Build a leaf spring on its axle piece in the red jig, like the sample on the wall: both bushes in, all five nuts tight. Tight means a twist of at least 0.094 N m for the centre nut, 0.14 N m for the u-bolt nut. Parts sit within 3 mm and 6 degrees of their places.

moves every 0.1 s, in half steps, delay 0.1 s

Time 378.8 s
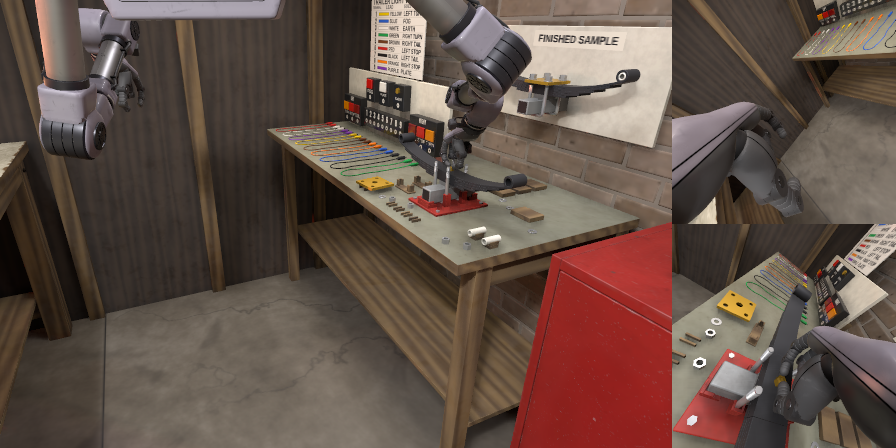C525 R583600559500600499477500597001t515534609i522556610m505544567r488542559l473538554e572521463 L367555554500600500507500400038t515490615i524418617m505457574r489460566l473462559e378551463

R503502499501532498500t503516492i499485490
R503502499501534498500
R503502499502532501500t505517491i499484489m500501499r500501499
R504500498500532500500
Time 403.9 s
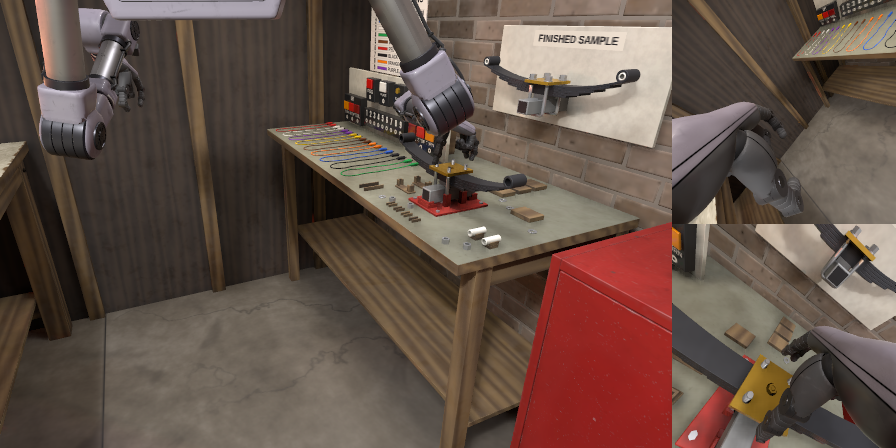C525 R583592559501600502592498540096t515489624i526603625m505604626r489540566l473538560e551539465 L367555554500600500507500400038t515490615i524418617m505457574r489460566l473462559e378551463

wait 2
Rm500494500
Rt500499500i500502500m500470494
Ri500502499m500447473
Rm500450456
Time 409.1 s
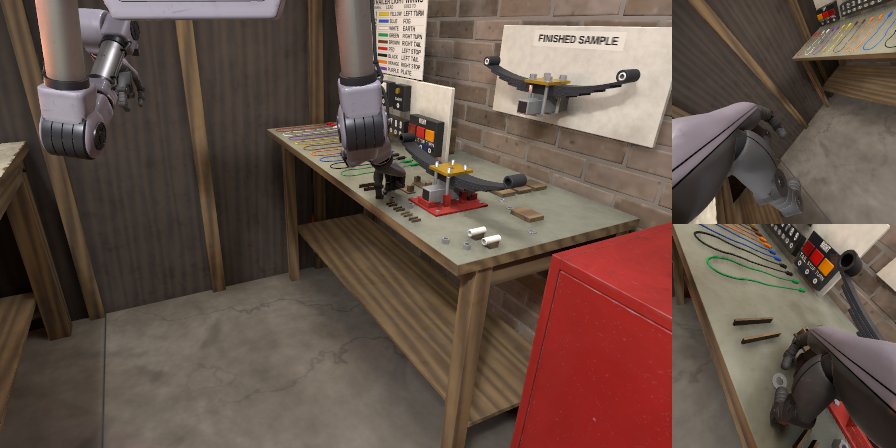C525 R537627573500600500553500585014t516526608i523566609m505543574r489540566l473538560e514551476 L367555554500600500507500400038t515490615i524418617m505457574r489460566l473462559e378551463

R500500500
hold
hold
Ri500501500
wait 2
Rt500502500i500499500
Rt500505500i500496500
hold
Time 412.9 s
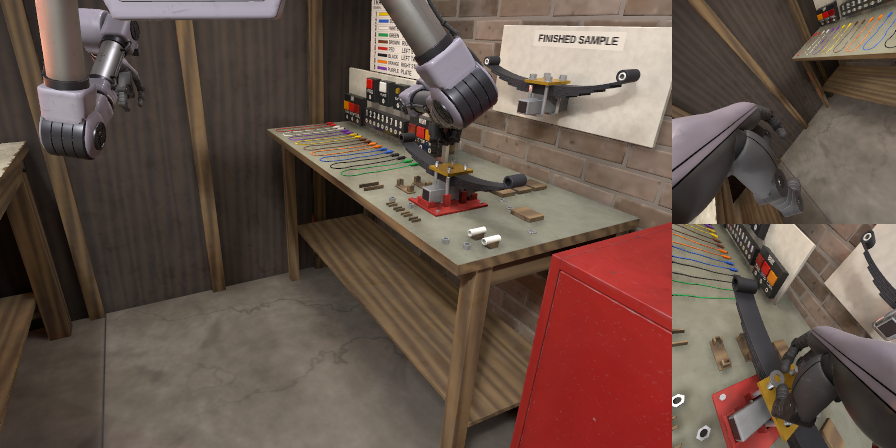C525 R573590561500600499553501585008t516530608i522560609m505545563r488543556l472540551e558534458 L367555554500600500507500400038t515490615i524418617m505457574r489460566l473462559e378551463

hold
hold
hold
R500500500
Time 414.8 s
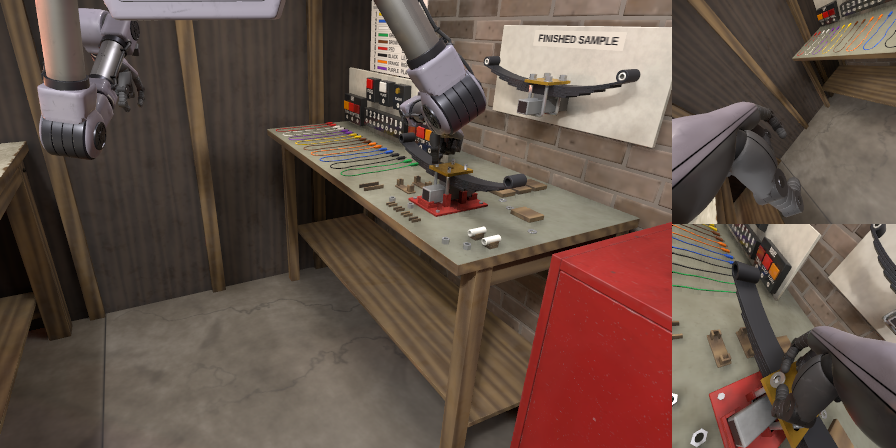C525 R574597562500600500553500585008t516530608i522560609m505545563r488543556l472540551e554537460 L367555554500600500507500400038t515490615i524418617m505457574r489460566l473462559e378551463

hold
Rt500503500i500498500l500501500
Rt500502500i500498500
hold
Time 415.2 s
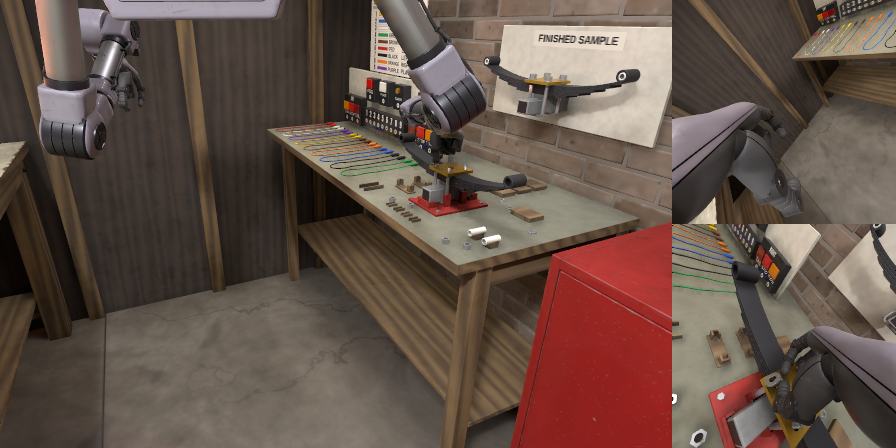C525 R574597562500600499553500585001t516535606i522556607m505545563r488543556l472540551e554537460 L367555554500600500507500400038t515490615i524418617m505457574r489460566l473462559e378551463

Rt500503500i500498500
R500498500i500498500
R500486500500498500500t499499502i500501502m500499512r500498510l501497509
R500500500500500500500t499502502i500499502
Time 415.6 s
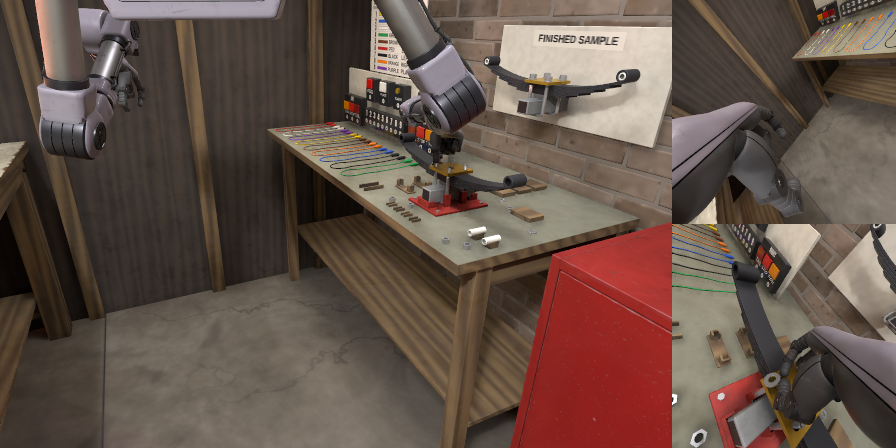C525 R574596562500600500553500585000t516538607i522554607m505545563r488542556l472540551e555537460 L367555554500600500507500400038t515490615i524418617m505457574r489460566l473462559e378551463

Rt500503502i500497502r500498509
Rt500504500
Rt501501499i500499499
Rt501504497i500497497m500500498r500500498l500500498
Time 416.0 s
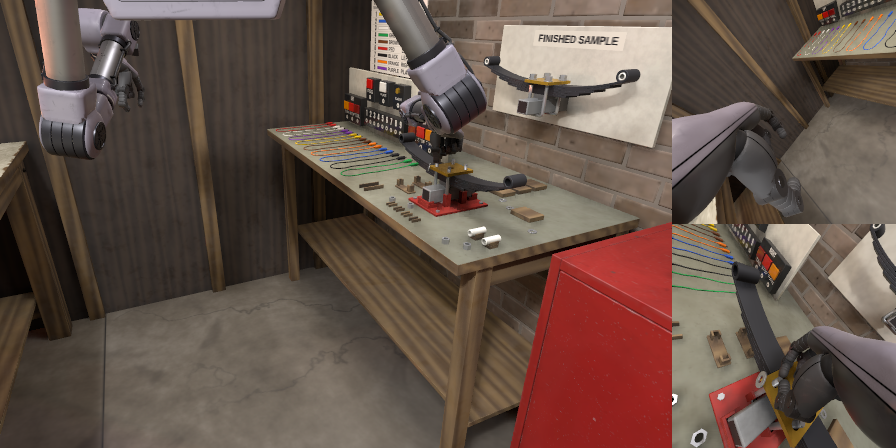C525 R574596562500600500553500585000t515537609i521553611m505544575r489540566l473537560e554537460 L367555554500600500507500400038t515490615i524418617m505457574r489460566l473462559e378551463

Rt501505497m500500497r500500497
Rl500500497
Rm500500497r500500497
Ri500499500m500500497r500500497l500500498
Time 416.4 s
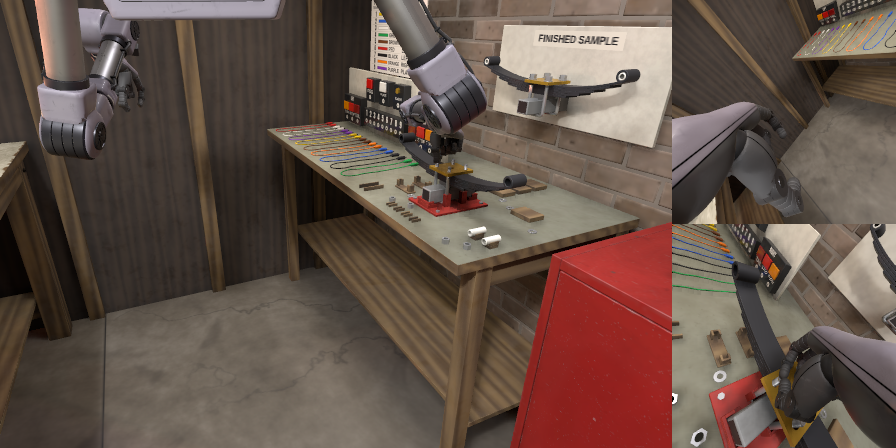C525 R574597562500600499553501585000t515539608i521551608m505544572r489540564l473537558e554537460 L367555554500600500507500400038t515490615i524418617m505457574r489460566l473462559e378551463

R498486503501496498500m500500497l500500498
R494464506500490496500m500500497r500501497l500500498
R485458512501472487500t501503499i500498499m500500497l500501498
R471476520504450474500t501504499i500497499m500500497r500501498l500501498
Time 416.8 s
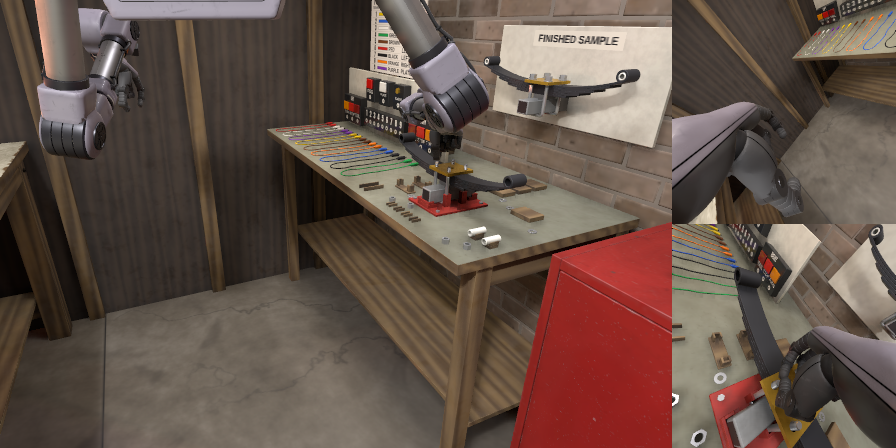C525 R573593563501600500550499587000t515540607i521551608m505544569r489540561l473538555e556536460 L367555554500600500507500400038t515490615i524418617m505457574r489460566l473462559e378551463

R457494527507432467500t501503499i500498499m500500497r500501498
R452502527506426464500t501503499i500497499r500501498l500501498
R454502528506426464500i500498499r500500499l500500499
R455508526507426467500t500501500i500501500m500500504r500499503l500500502
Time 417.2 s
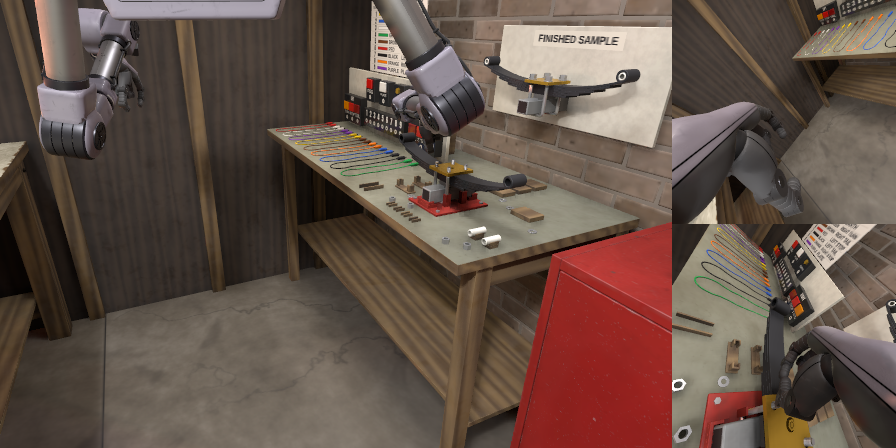C525 R566590568524597510501490599000t516541608i521551608m505544565r488542557l473539553e551539459 L367555554500600500507500400038t515490615i524418617m505457574r489460566l473462559e378551463

R461532525506432468500t500498501i500503501m500500506r500498507l500498505
R467566522506440471500t500497501i500504501m500500506r500499508l500499507
R476598516505458482500m500500506
R489618507503480492500
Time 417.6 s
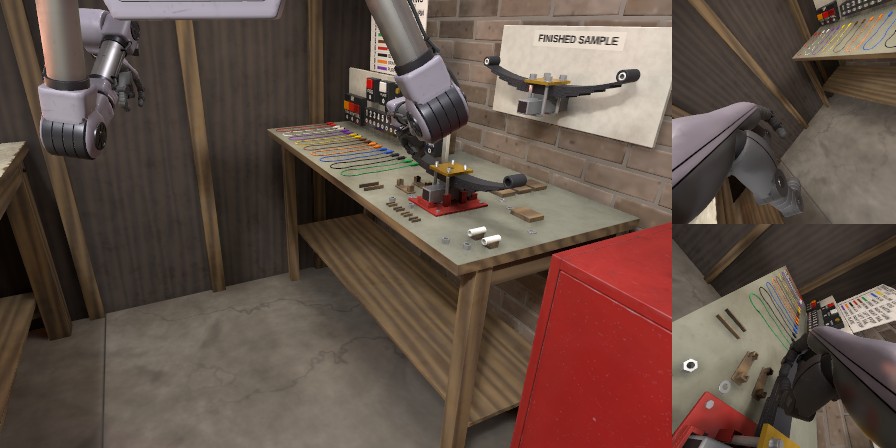C525 R558599574536589528455490589000t515539608i521554609m505544571r489540565l473537558e543544462 L367555554500600500507500400038t515490615i524418617m505457574r489460566l473462559e378551463

R499610502
R499582497500500500500
R499546497
R499520497
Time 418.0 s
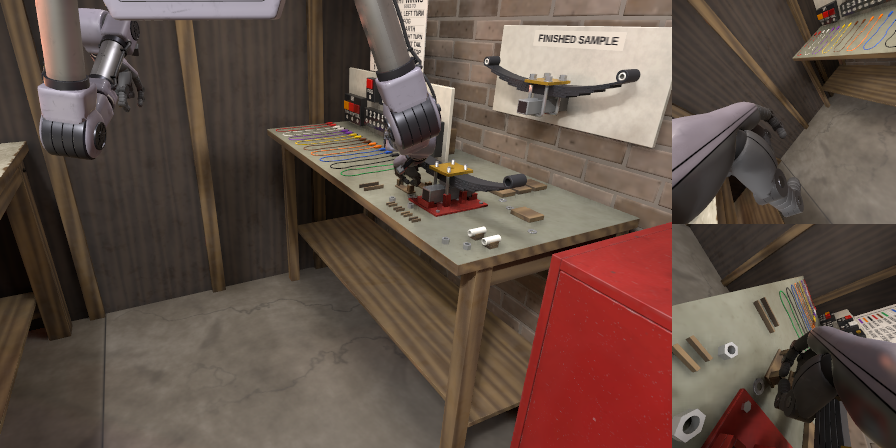C525 R558618575536588530451491586000t516538609i522555610m505544574r489540566l473538560e537546468 L367555554500600500507500400038t515490615i524418617m505457574r489460566l473462559e378551463

R500506500
hold
hold
R501500498
hold
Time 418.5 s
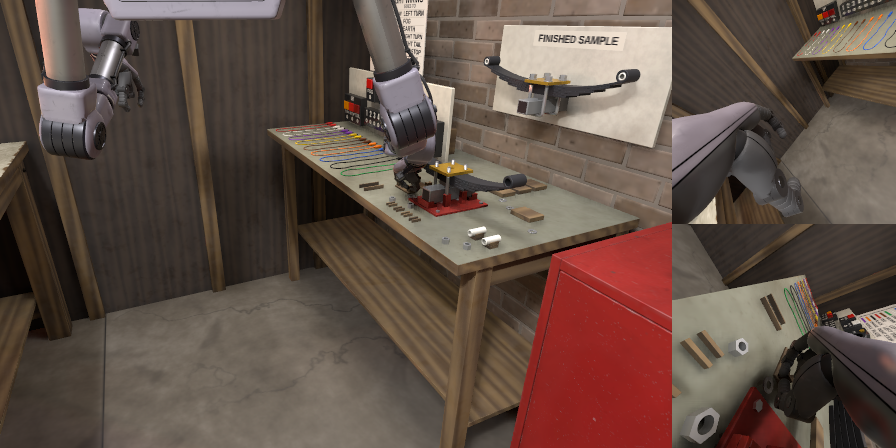C525 R558621575536588530451491587000t516538609i522555610m505544574r489540566l473538560e536547469 L367555554500600500507500400038t515490615i524418617m505457574r489460566l473462559e378551463

hold
hold
R503510499
R505520496
R504518498
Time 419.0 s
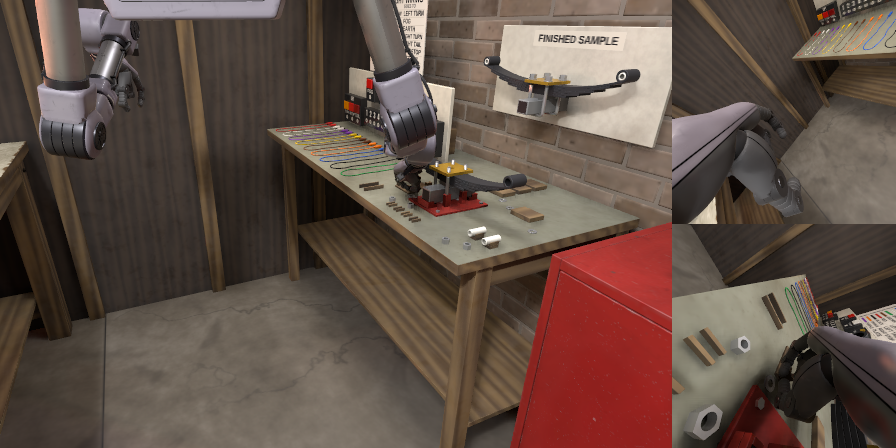C525 R558623574536588530451491587000t516538609i522555610m505544574r489540566l473538560e535547469 L367555554500600500507500400038t515490615i524418617m505457574r489460566l473462559e378551463

hold
hold
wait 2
R500504500
R500508500
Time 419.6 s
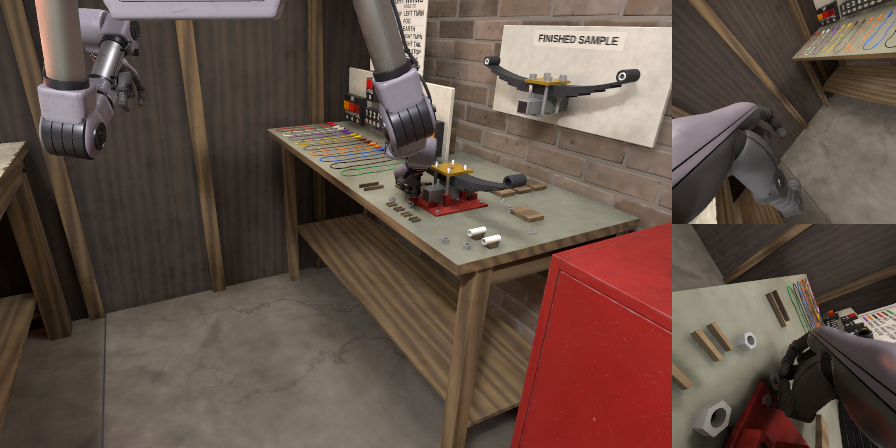C525 R559624574536588530451491587000t516538609i522555610m505544574r489540566l473538560e535547470 L367555554500600500507500400038t515490615i524418617m505457574r489460566l473462559e378551463

R499508502
R499506502
hold
hold
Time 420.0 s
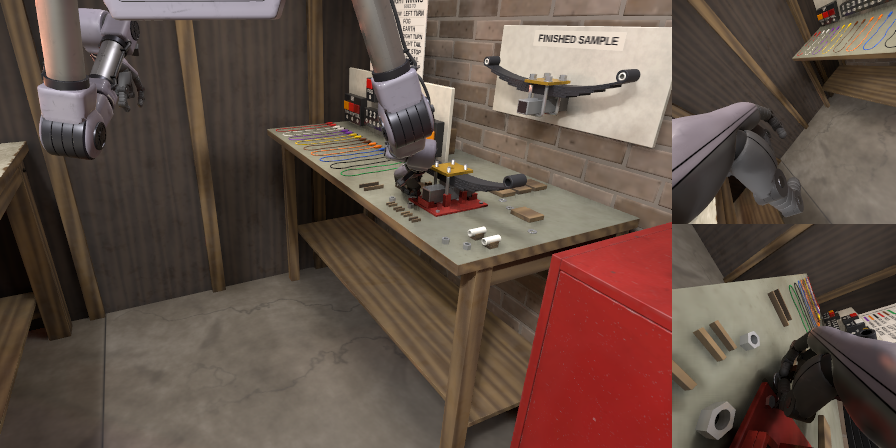C525 R559625574536588530451491587000t515538609i522555609m505544574r489540566l473538560e535547471 L367555554500600500507500400038t515490615i524418617m505457574r489460566l473462559e378551463

R500500500
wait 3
Ri500501501
hold
R499500497
R495500497
R489502498
R484502499
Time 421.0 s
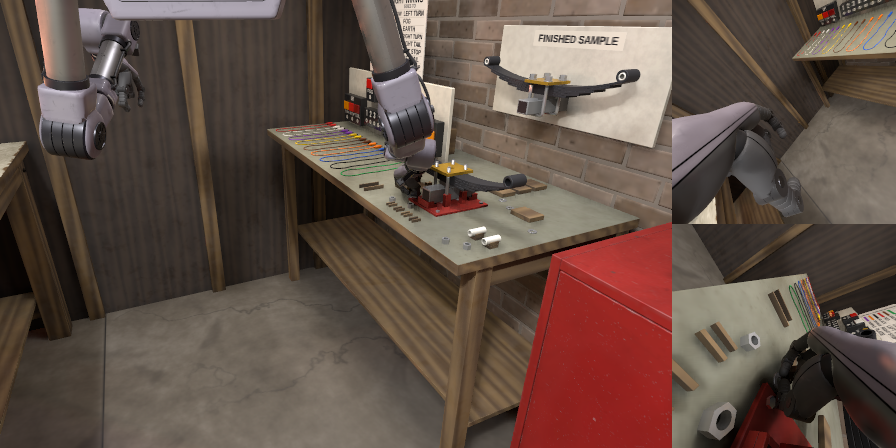C525 R558625574536588530451491587000t515538609i522555610m505544574r489540566l473538560e534547470 L367555554500600500507500400038t515490615i524418617m505457574r489460566l473462559e378551463

R482502498i500501500
R482502498
R484502499
R485502498i500499500
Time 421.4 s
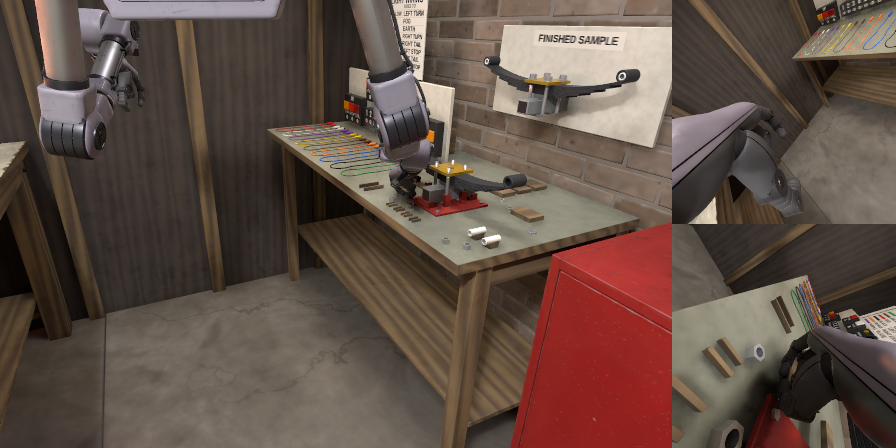C525 R554625574536588530451491587000t515538609i522556610m505544574r489540566l473538560e532548469 L367555554500600500507500400038t515490615i524418617m505457574r489460566l473462559e378551463

R485502498
R485504498
R484504499
R483502497
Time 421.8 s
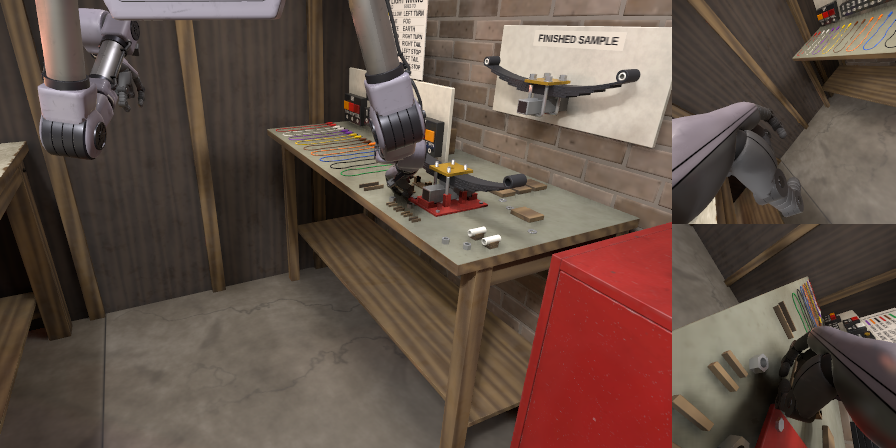C525 R551625574536588530451491587000t515538608i522555610m505544574r489540566l473538560e530549469 L367555554500600500507500400038t515490615i524418617m505457574r489460566l473462559e378551463

R486502496t501500500
R492500497
R496500500i500501500
hold
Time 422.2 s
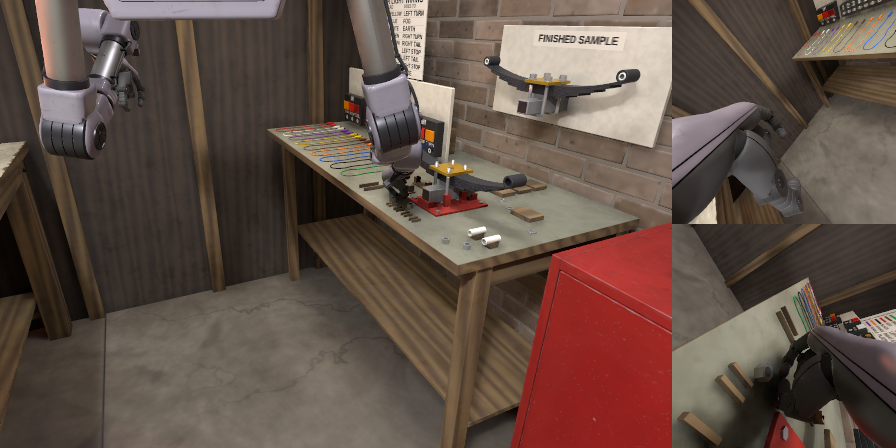C525 R549625573536588530451491587000t516538609i522555610m505544574r489540566l473538560e528549468 L367555554500600500507500400038t515490615i524418617m505457574r489460566l473462559e378551463

hold
R500488500
R501476498
R503480499
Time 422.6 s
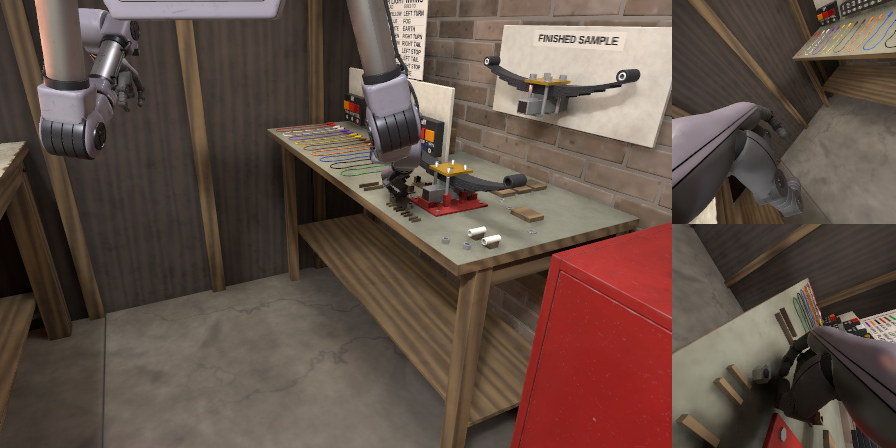C525 R549624573536588530451491587000t516538609i522555609m505544574r489540566l473538560e529549468 L367555554500600500507500400038t515490615i524418617m505457574r489460566l473462559e378551463

hold
hold
hold
hold
Rt512504502i501509505m500500505r500500501
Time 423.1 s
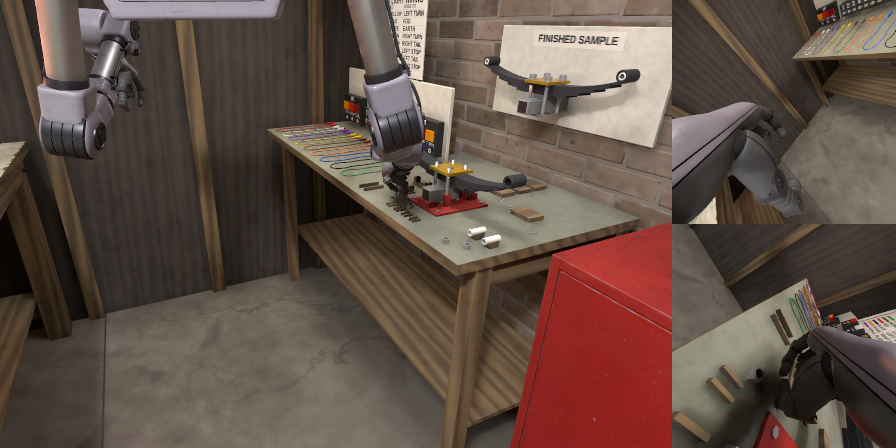C525 R549622573536588530451491587000t516538609i522555610m505544574r489540566l473538560e529549466 L367555554500600500507500400038t515490615i524418617m505457574r489460566l473462559e378551463

Rt533519499i503537512m500510532r500499516l500499506
Rt544536489i506567502m500553551r499525548l499507528
Rt535548474i507574483m500598530r494577548l492544544
Rt508550466i505546481m500599496r492598519l484579523
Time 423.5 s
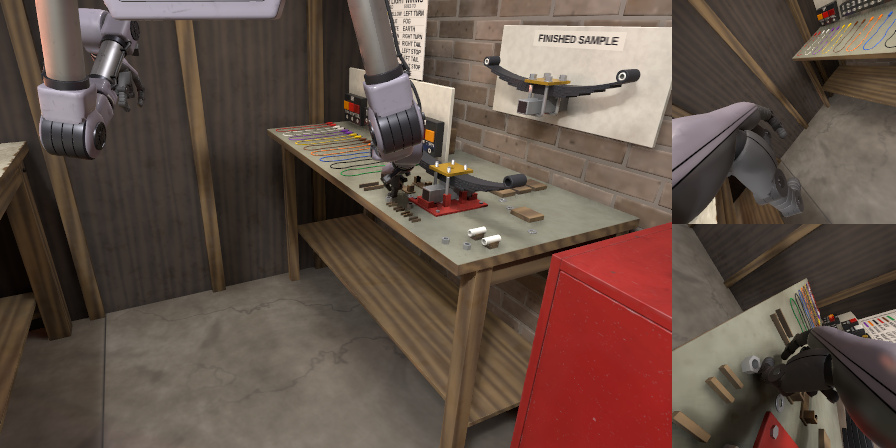C525 R549622573536588530451491587021t562569600i527619615m505591627r488562614l472545589e529549466 L367555554500600500507500400038t515490615i524418617m505457574r489460566l473462559e378551463

Rt495534474i502519487r493578488l485572502
Rt489518488i501507494m500512492l491541485
Rt494503500i500501500m500491507
Rt496493509i499491509m500445521r502480512l501497502
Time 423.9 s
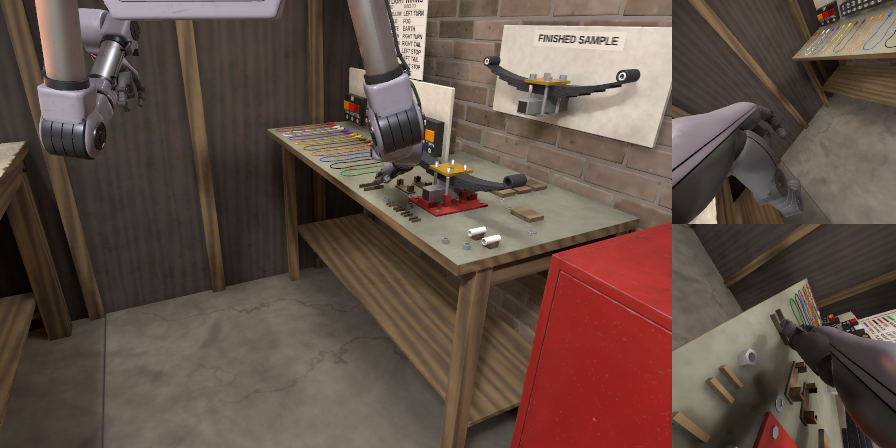C525 R549622573536588530451491587025t557603576i530640600m505645610r480640603l457616591e529549466 L367555554500600500507500400038t515490615i524418617m505457574r489460566l473462559e378551463

Rt491485515i497478517m500404494r507424512l509459514
Rt483480516i498480515m500406454r509400475l516424493
Rt481483511i498482511m500445439r506424442l514429461
Rt485488506i499489505
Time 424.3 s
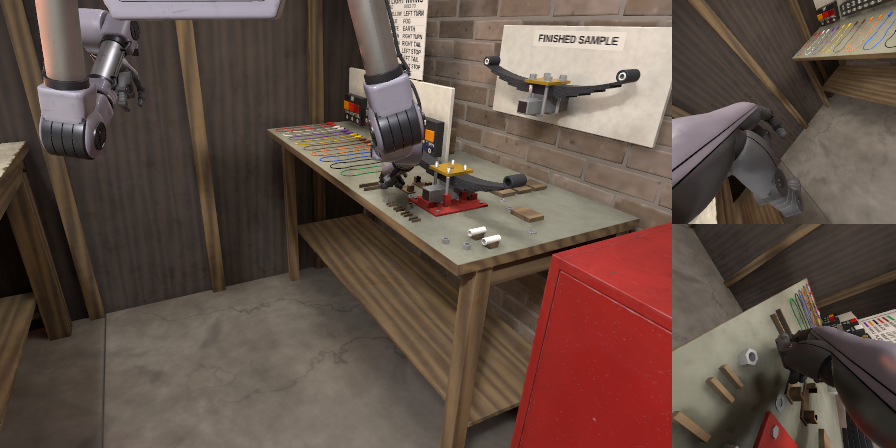C525 R549622573536588530451491587000t541584593i527618618m505540579r489539586l472544587e529549466 L367555554500600500507500400038t515490615i524418617m505457574r489460566l473462559e378551463

Rt493495502l501492469
Rt497497502i500496501m500501496r500501493
R499498497500504500500t499499501l500501495
R500488488498524506500t499499500
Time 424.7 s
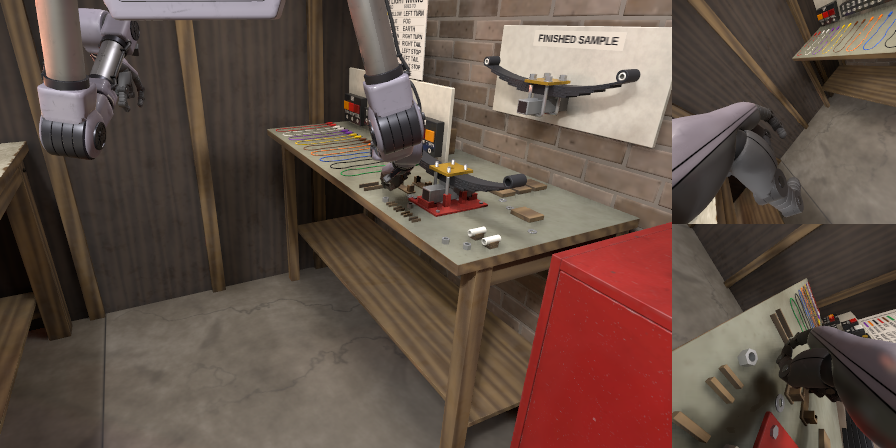C525 R549622573537588529452491587000t533578596i526610621m505540565r489537559l473536556e529549466 L367555554500600500507500400038t515490615i524418617m505457574r489460566l473462559e378551463

R499478478496548514500t499500499
R500470474494566517500
R502466475495574518500t500500499
R501466472495578518500
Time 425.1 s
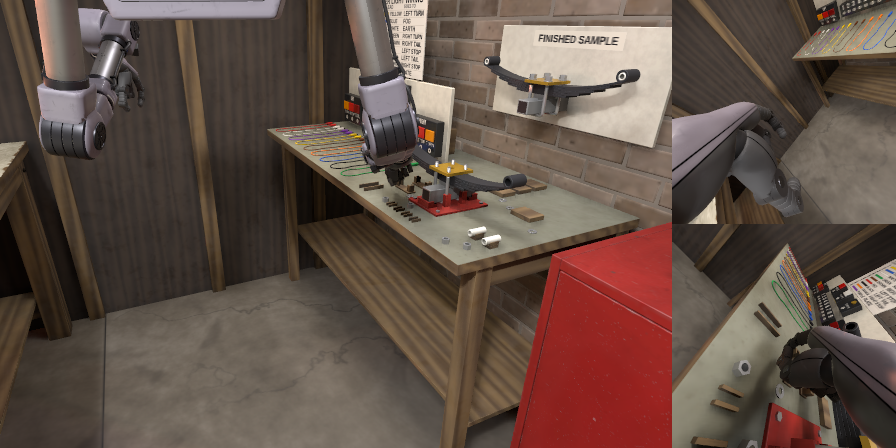C525 R549617567534593511492491599000t532578595i526610621m505541564r489537559l473537554e525550462 L367555554500600500507500400038t515490615i524418617m505457574r489460566l473462559e378551463

R501466468495580518500
R503466469494578517500
R504470472494574517500
R503492481494554513500
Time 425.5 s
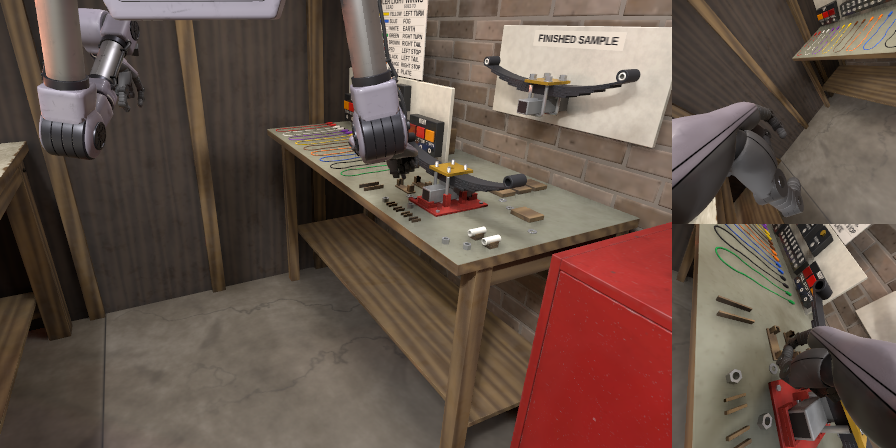C525 R549611561524597494540496591000t533578594i526610621m505541564r489537559l473537554e522551461 L367555554500600500507500400038t515490615i524418617m505457574r489460566l473462559e378551463

R503518488496530507500
R503522495498514503500
R503510499
hold
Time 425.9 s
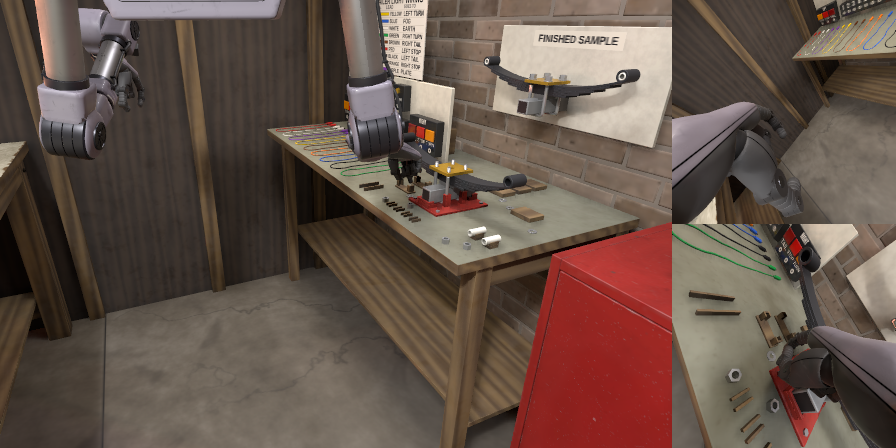C525 R550613559517598488558500581000t533578594i526610621m505541564r489537559l473537554e520551464 L367555554500600500507500400038t515490615i524418617m505457574r489460566l473462559e378551463

hold
hold
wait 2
R498518499
R499536497
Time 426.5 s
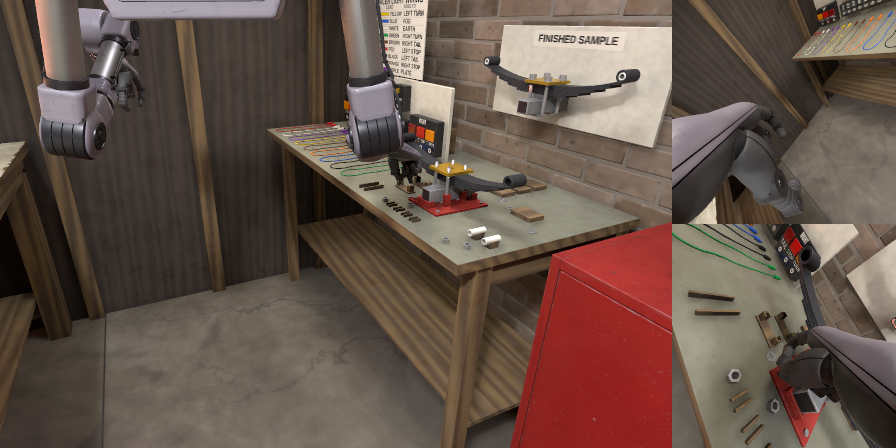C525 R550614559517598488558500581000t533578594i526610621m505541564r489537559l473537554e519551465 L367555554500600500507500400038t515490615i524418617m505457574r489460566l473462559e378551463

R499544497
R500540500
R500526500500500500500
hold
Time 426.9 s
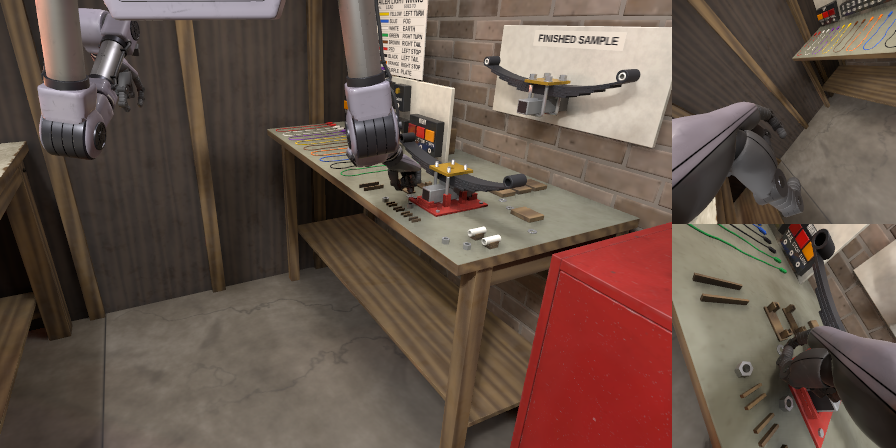C525 R550622558517598488558500581000t533578594i526610621m505541564r489537559l473537554e518551466 L367555554500600500507500400038t515490615i524418617m505457574r489460566l473462559e378551463

R500500500
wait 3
R500502500
R500506500
R500508500
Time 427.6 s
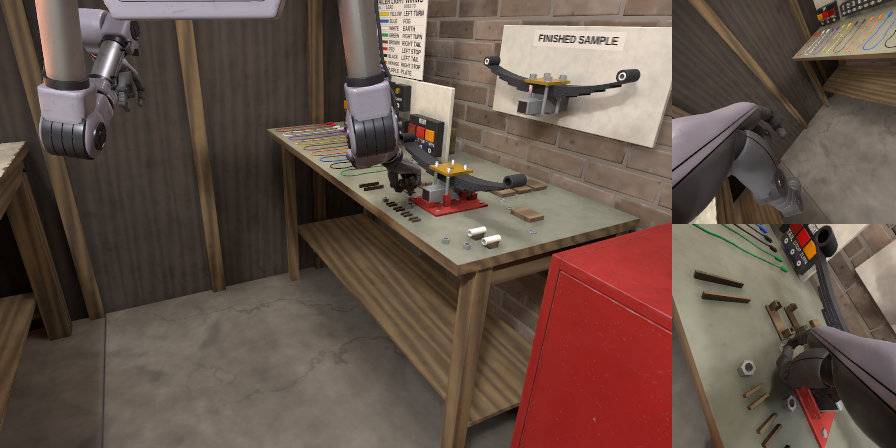C525 R550623558517598488558500581000t533578594i526610621m505541564r489537559l473537554e518551467 L367555554500600500507500400038t515490615i524418617m505457574r489460566l473462559e378551463

R499510502
hold
R499500497
hold
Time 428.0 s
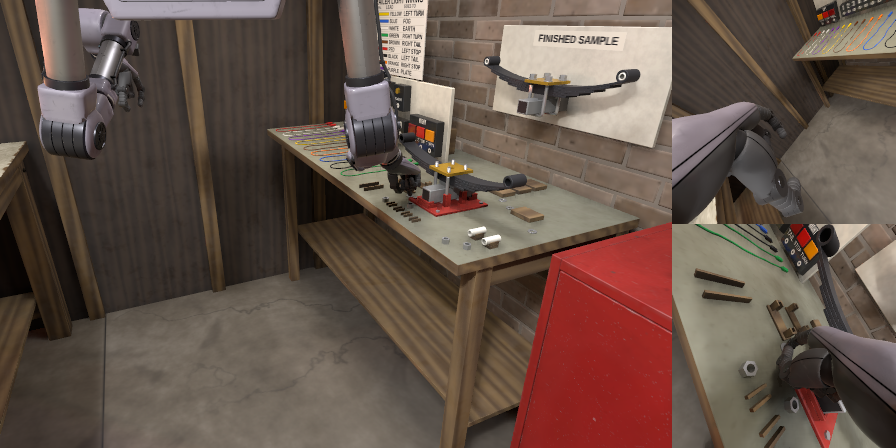C525 R550623559517598488558499581000t533578594i526610621m505541564r489537559l473537554e518551467 L367555554500600500507500400038t515490615i524418617m505457574r489460566l473462559e378551463

hold
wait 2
Ri500500501
R497500501
R490502501
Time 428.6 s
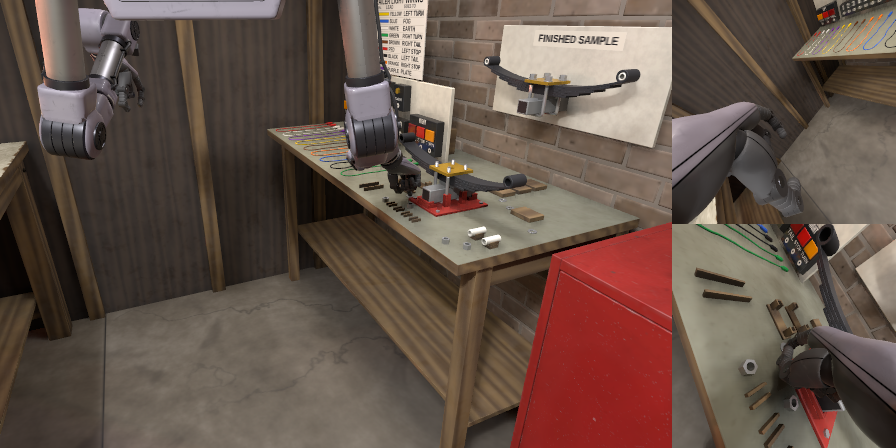C525 R550623558517598488558500581000t533578594i527611622m505541564r489537559l473537554e518551467 L367555554500600500507500400038t515490615i524418617m505457574r489460566l473462559e378551463

R485502502i500499500
R481504500
R481502500
R481502500
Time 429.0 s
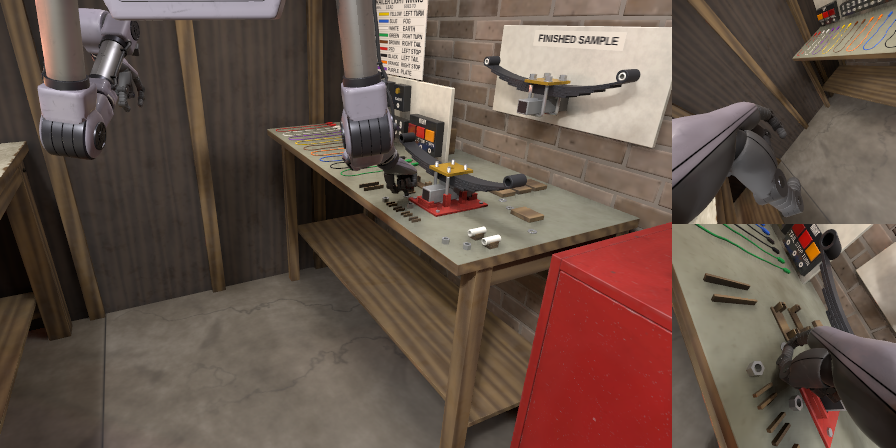C525 R546623558517598488558500581000t533578594i527611621m505541564r489537559l473537554e515552467 L367555554500600500507500400038t515490615i524418617m505457574r489460566l473462559e378551463

R481504500
R481504500
R481502500
R481502500i500498501
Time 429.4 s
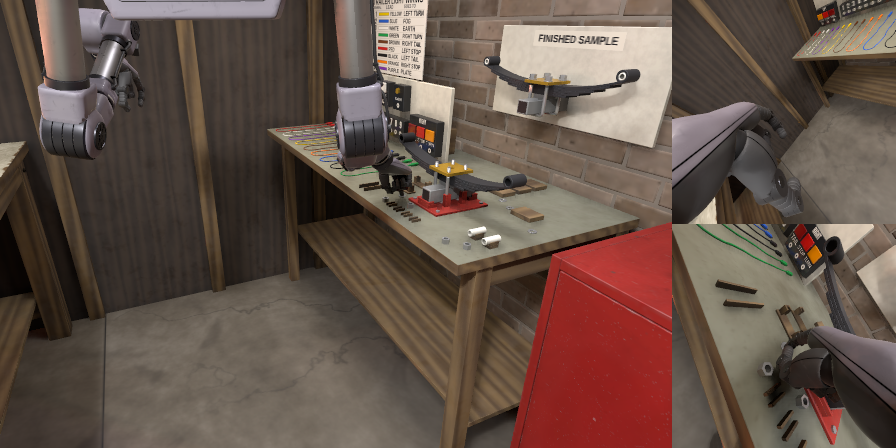C525 R543623559517598488558499581000t533578594i527611621m505541564r489537559l473537554e512552467 L367555554500600500507500400038t515490615i524418617m505457574r489460566l473462559e378551463

R481504500i500497501
R481504500
R484504499
Ri500497501
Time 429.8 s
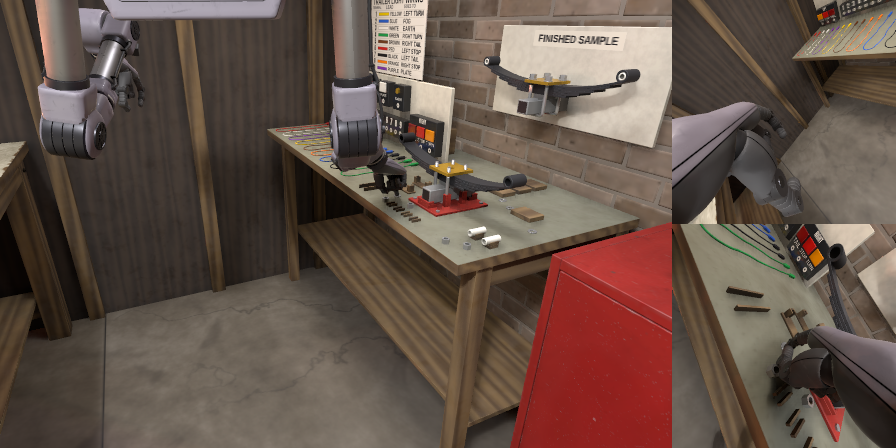C525 R539623559517598489558499581000t533578594i527611621m505541564r489537559l473537554e510552467 L367555554500600500507500400038t515490615i524418617m505457574r489460566l473462559e378551463

hold
Ri500496501
hold
R499494497
R499474497
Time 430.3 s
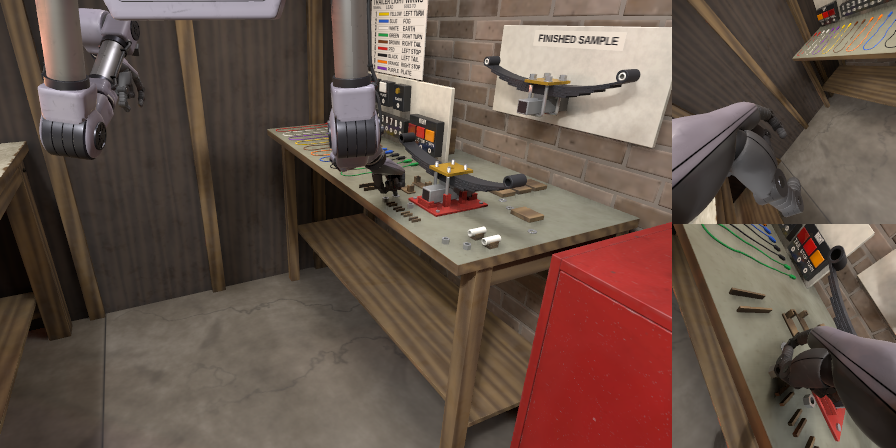C525 R539623559517598489558499581000t533578594i526610621m505541564r489537559l473537554e510552467 L367555554500600500507500400038t515490615i524418617m505457574r489460566l473462559e378551463

R500456500i500497501
R502452501i500502500
R502466501
R500482500
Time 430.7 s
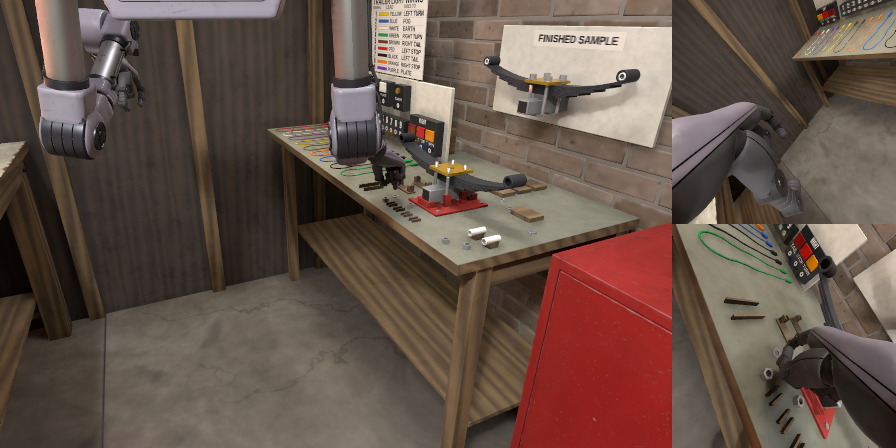C525 R539616559517598488558500581000t533578594i526607622m505541564r489537559l473537554e510552465 L367555554500600500507500400038t515490615i524418617m505457574r489460566l473462559e378551463

hold
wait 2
Rt500499501
Rt499489513i500499501m500500501
Rt496465527i500497502m500501504r500501502l500500501
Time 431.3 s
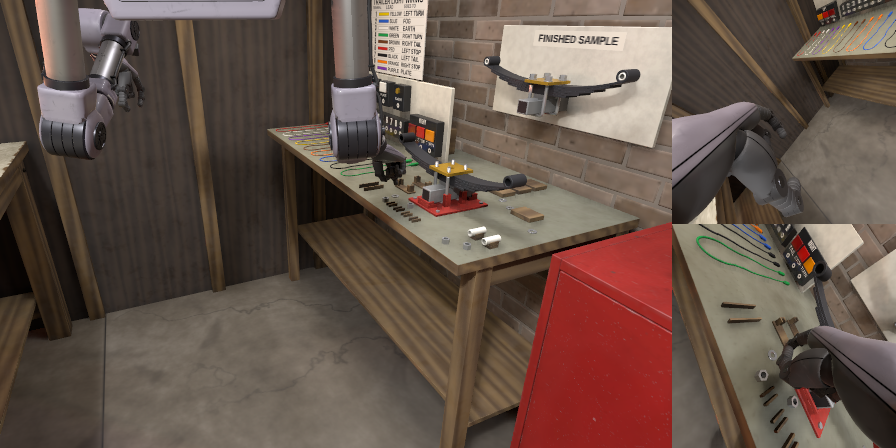C525 R539614559517598488558500581000t533577595i526610622m505541564r489537559l473537554e510552465 L367555554500600500507500400038t515490615i524418617m505457574r489460566l473462559e378551463

Rt489429530i500496502m500502507r500501504l500500502
Rt486430519i499496502m500501507r500501505l500501504
Rt486443503m500501505r500501505l500501504
Rt491470496m500502504r500502504
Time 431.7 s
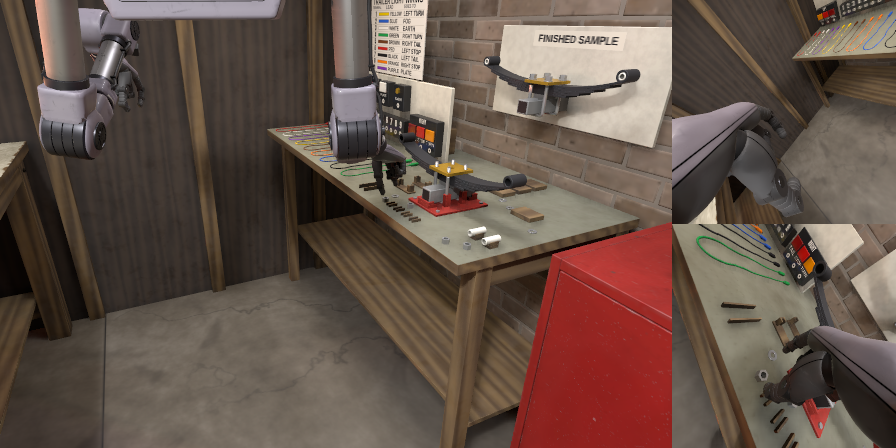C525 R539614559517598488558500581050t521509627i526606624m505542572r489538563l473537557e510552465 L367555554500600500507500400038t515490615i524418617m505457574r489460566l473462559e378551463

Rt496485496
Rr500501501
hold
R502500504500506500500t500504501i500496501
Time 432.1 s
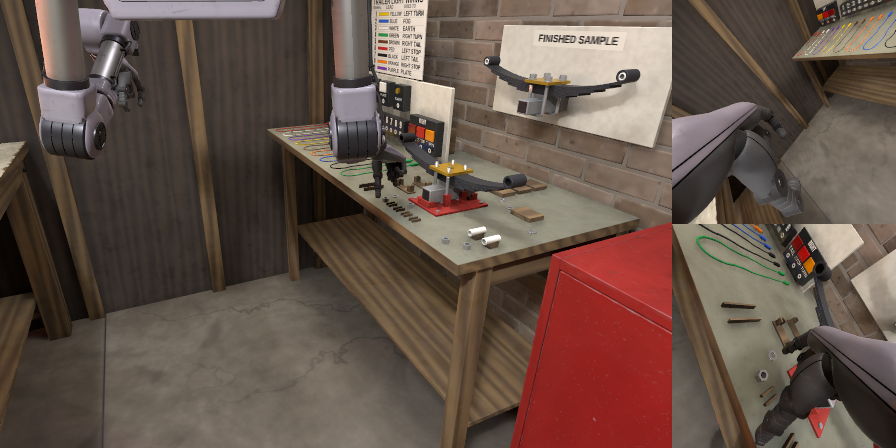C525 R539614559517598488558500581072t515487623i526605624m505544575r489540566l473537559e510552465 L367555554500600500507500400038t515490615i524418617m505457574r489460566l473462559e378551463

R506502509503518502500
R508504514505528503500t500506502i500494501
R510504514507532504500t500506501i500494500
R509502515507532504500t500507500i500494500
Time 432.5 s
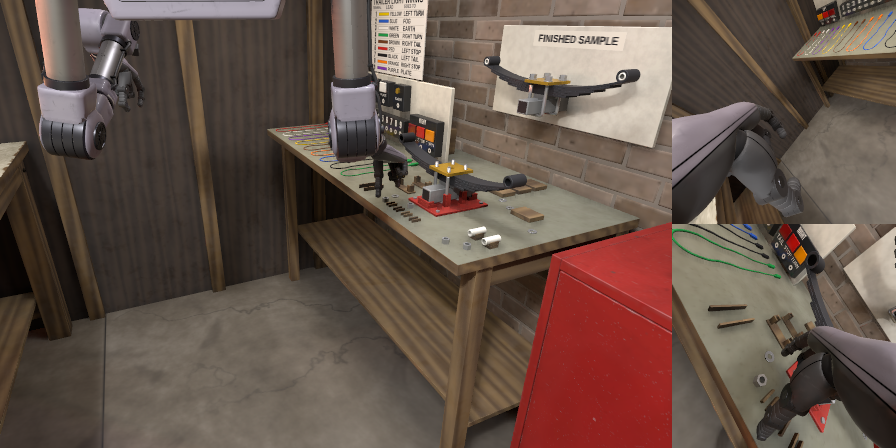C525 R540615561513599489571499570062t515494625i525598626m505544575r489540566l473537559e510552469 L367555554500600500507500400038t515490615i524418617m505457574r489460566l473462559e378551463

R509502515506532502500t500508500i500495500
R509502515506534502500t499503499i499494500
R509504515505534503500t499504500i499494500
R510504514505532503500t500506496i500493496
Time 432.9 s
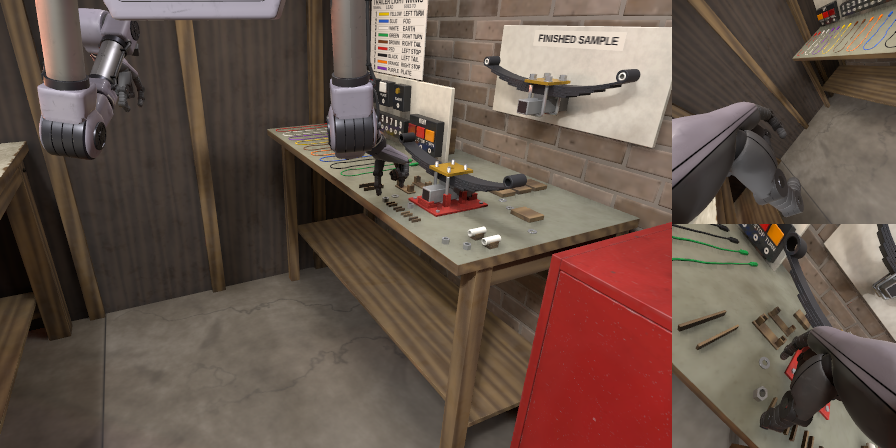C525 R542615564508599490586498551052t515501624i524591626m505544575r489540566l473537559e509551476 L367555554500600500507500400038t515490615i524418617m505457574r489460566l473462559e378551463

R512504515507532504500t500509491i499494494
R510504514507532504500t501506493i500494491
R510504514505532503500t500505493i500494491
R509504515506532502500t500505492i500495492
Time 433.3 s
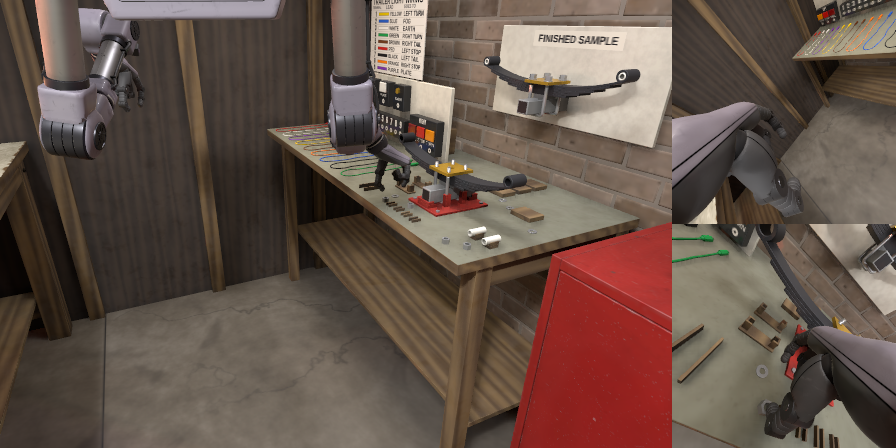C525 R544616567503600494595499530038t516510616i524582616m505544575r489540566l473537559e509550483 L367555554500600500507500400038t515490615i524418617m505457574r489460566l473462559e378551463

R511504516506532502500t500508492i500494493
R511506516507534504500t500510494i500495496
R509508515507532504500t500511497i499493498
R508516514505528503500t500507499
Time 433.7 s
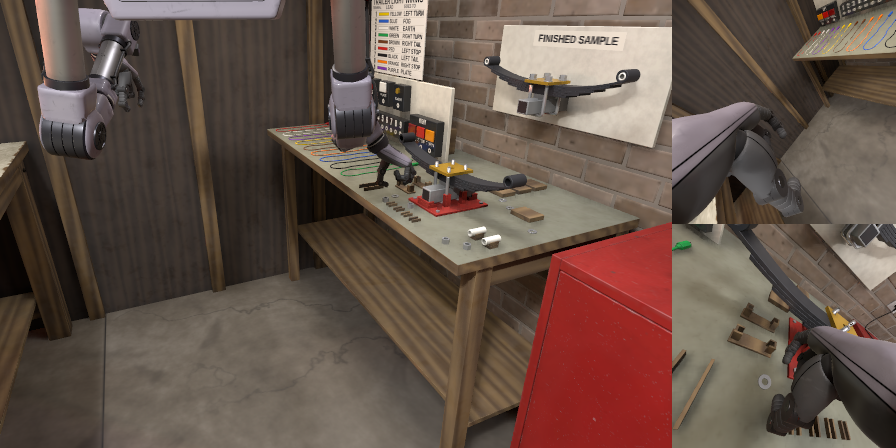C525 R546618571500600498600500506024t515520608i523575610m505544575r489540566l473537559e510548491 L367555554500600500507500400038t515490615i524418617m505457574r489460566l473462559e378551463

R504528509503518502500t500504500i500495500
R502530504502510501500i500495500
R500518500i500495500
hold
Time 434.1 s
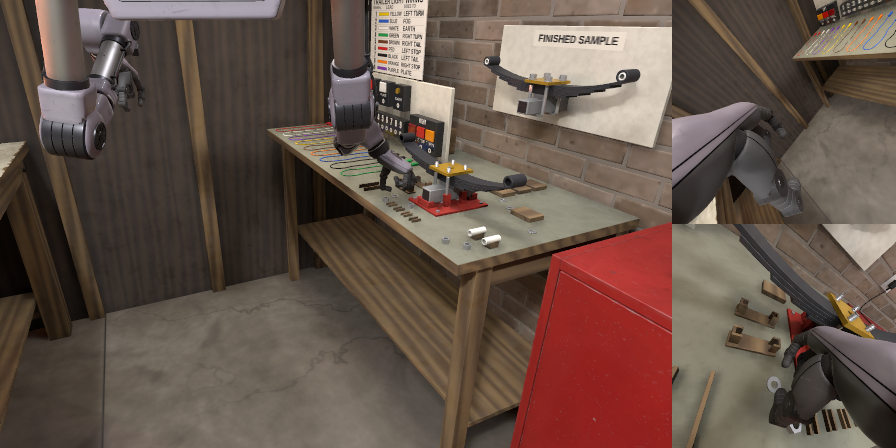C525 R546623572499600500600501497016t516525609i523568610m505544575r489540566l473537559e509546497 L367555554500600500507500400038t515490615i524418617m505457574r489460566l473462559e378551463

R500500500t500502500
R500502500t500500499i500498499m500500499r500500499
Rt500498500i500501500r500499500
Rt500499500i500501500r500499500
